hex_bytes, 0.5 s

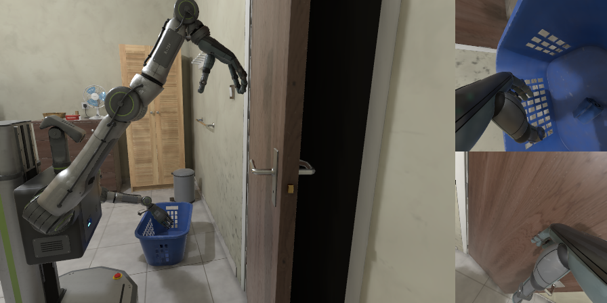R -22 -28 857, 0 100 0, 96 0 27, 114, tips 18 -13 147, 25 124 148, 5 125 149, -15 125 145, -33 123 122. L -483 966 1757, 27 76 59, -69 -27 67, 76, tips 17 -9 148, 25 -103 149, 5 -102 149, -15 -103 145, -32 -101 131. Camera 1209, 0 21 98, 100 0 0

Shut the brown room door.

8EA85766C5F88E66970008008008008008008008008008008008008008008008005C489B56B8C97F87B35648008008008008008008008008008008008007FA7DD7FF
